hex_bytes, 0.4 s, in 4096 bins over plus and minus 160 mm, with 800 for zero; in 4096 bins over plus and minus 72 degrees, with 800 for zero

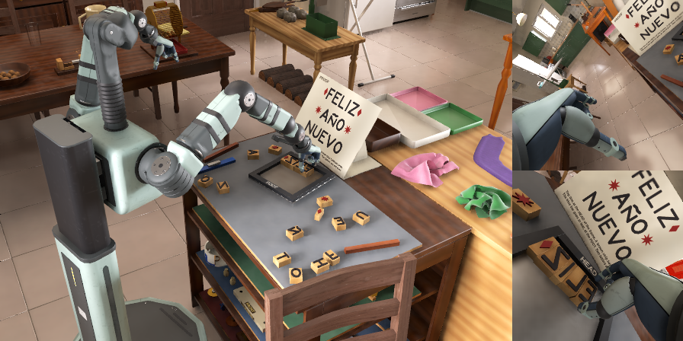R 186 1057 1618, 0 100 0, 71 0 70, 30, tips 12 10 104, 12 68 105, 5 37 58, -8 34 52. L -321 776 1865, 0 100 0, -70 0 -71, 60, tips 13 11 103, 13 -88 104, 5 -37 62, -8 -34 55. Base. Camera 1108, 0 55 83, 100 0 0

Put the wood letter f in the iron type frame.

6DB6FA69E8028028C19D880D7F680080680E8008007FC80F8007FB80D7FE8047FF800800800403800800800800800800800800800800800800800800800
